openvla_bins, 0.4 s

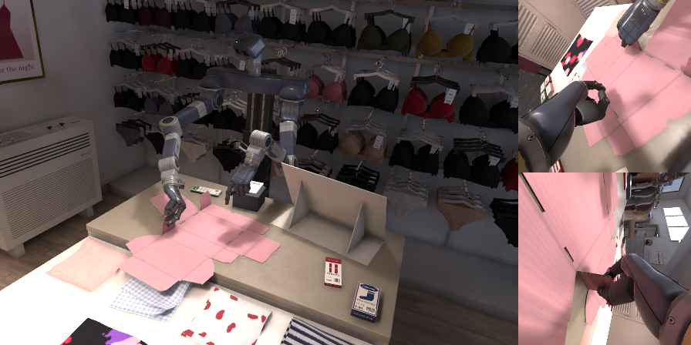R -349 189 1391, -41 87 -27, 86 27 -44, 0, tips 15 39 124, 21 51 126, 8 51 124, -10 40 62, -21 39 56. L -72 96 1428, 3 90 43, 63 -35 69, 0, tips 33 -78 94, 29 -109 121, 6 -40 64, -10 -37 59, -22 -38 55. Base. Camera 820, 7 -91 -41

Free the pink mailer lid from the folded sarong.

128 128 128 128 128 128 0 128 128 128 128 128 128 128 128 128 128 128 126 128 128 126 128 128 128 128 128 128 0 128 128 128 128 128 128 128 128 128 128 128 128 128 128 128 128 128 128
